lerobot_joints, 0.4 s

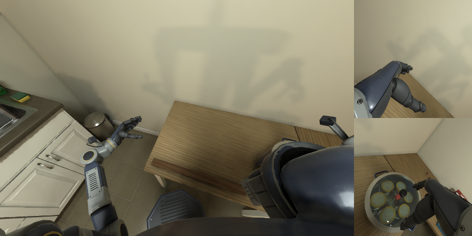R joints 83 27 1 123 -8 -113 6, 111 -575 295, 0 -1 -100, -10 -100 1, 96, tips 15 -12 123, 23 105 125, 6 107 126, -10 40 66, -21 40 59. L joints 10 2 8 89 86 -69 0, 477 92 234, 3 -100 -7, -100 -3 0, 96, tips 16 12 122, 21 -106 124, 4 -106 125, -12 -107 121, -28 -105 102. Torso joints 689. Base. Camera 105 -18 743, 60 -14 -79, -23 -97 0
{"right_j1.pos": 82.9, "right_j2.pos": 26.8, "right_j3.pos": 1.5, "right_j4.pos": 123.3, "right_j5.pos": -8.0, "right_j6.pos": -113.0, "right_j7.pos": 5.5, "right_grip.pos": 100, "right_thumb_x.pos": 15.0, "right_thumb_y.pos": -11.9, "right_thumb_z.pos": 123.0, "right_index_x.pos": 23.3, "right_index_y.pos": 104.9, "right_index_z.pos": 124.6, "right_middle_x.pos": 6.3, "right_middle_y.pos": 106.8, "right_middle_z.pos": 125.6, "right_ring_x.pos": -10.0, "right_ring_y.pos": 40.4, "right_ring_z.pos": 66.0, "right_little_x.pos": -21.0, "right_little_y.pos": 39.6, "right_little_z.pos": 59.2, "left_j1.pos": 9.7, "left_j2.pos": 2.0, "left_j3.pos": 7.9, "left_j4.pos": 89.2, "left_j5.pos": 85.9, "left_j6.pos": -69.0, "left_j7.pos": 0.0, "left_grip.pos": 100, "left_thumb_x.pos": 15.5, "left_thumb_y.pos": 11.6, "left_thumb_z.pos": 122.5, "left_index_x.pos": 20.9, "left_index_y.pos": -106.1, "left_index_z.pos": 124.1, "left_middle_x.pos": 3.6, "left_middle_y.pos": -105.7, "left_middle_z.pos": 125.4, "left_ring_x.pos": -12.3, "left_ring_y.pos": -106.9, "left_ring_z.pos": 121.5, "left_little_x.pos": -27.9, "left_little_y.pos": -104.8, "left_little_z.pos": 102.0, "t1.pos": 688.6, "forward.pos": 0.0, "left.pos": 0.0, "turn_left.pos": 0.0}

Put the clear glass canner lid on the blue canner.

{"right_j1.pos": 82.9, "right_j2.pos": 27.0, "right_j3.pos": 1.5, "right_j4.pos": 123.7, "right_j5.pos": -8.0, "right_j6.pos": -113.8, "right_j7.pos": 5.3, "right_grip.pos": 100, "right_thumb_x.pos": 15.0, "right_thumb_y.pos": -12.0, "right_thumb_z.pos": 123.0, "right_index_x.pos": 23.6, "right_index_y.pos": 107.3, "right_index_z.pos": 123.6, "right_middle_x.pos": 6.3, "right_middle_y.pos": 107.1, "right_middle_z.pos": 125.2, "right_ring_x.pos": -10.0, "right_ring_y.pos": 40.2, "right_ring_z.pos": 65.4, "right_little_x.pos": -20.7, "right_little_y.pos": 39.6, "right_little_z.pos": 59.4, "left_j1.pos": 9.7, "left_j2.pos": 2.0, "left_j3.pos": 7.9, "left_j4.pos": 89.2, "left_j5.pos": 85.9, "left_j6.pos": -69.0, "left_j7.pos": 0.0, "left_grip.pos": 100, "left_thumb_x.pos": 15.3, "left_thumb_y.pos": 11.4, "left_thumb_z.pos": 123.1, "left_index_x.pos": 20.9, "left_index_y.pos": -106.1, "left_index_z.pos": 124.3, "left_middle_x.pos": 3.7, "left_middle_y.pos": -105.7, "left_middle_z.pos": 125.2, "left_ring_x.pos": -12.2, "left_ring_y.pos": -107.1, "left_ring_z.pos": 121.4, "left_little_x.pos": -27.7, "left_little_y.pos": -104.7, "left_little_z.pos": 101.9, "t1.pos": 688.7, "forward.pos": 0.0, "left.pos": 0.0, "turn_left.pos": 0.0}
